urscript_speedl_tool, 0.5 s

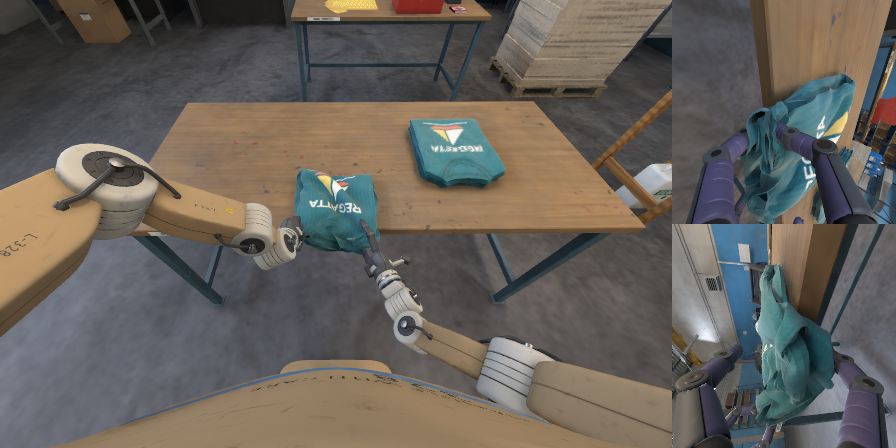R 79 632 410, -35 14 93, 5 99 -13, 91, tips 0 -56 146, 0 52 146. L -104 600 419, 8 70 71, -1 -71 70, 3, tips 0 -6 143, 0 -25 145. Base. Head 0 54. Camera 645, 0 81 59, 100 0 0

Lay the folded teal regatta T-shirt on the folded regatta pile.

speedl(in_tool([0.000, 0.000, 0.000, 0.00, 0.00, 0.00]), a=5) # right
rq_move(101) # right
set_thumb([0.000, 0.012, 0.000]) # right
set_index([0.000, -0.014, 0.000]) # right
speedl(in_tool([0.000, 0.000, 0.000, 0.00, 0.00, 0.00]), a=5) # left
rq_move(255) # left
set_thumb([0.000, 0.000, 0.000]) # left
set_index([0.000, 0.000, 0.000]) # left
set_base([0.000, 0.000, 0.000])
set_head([0.00, 0.00])
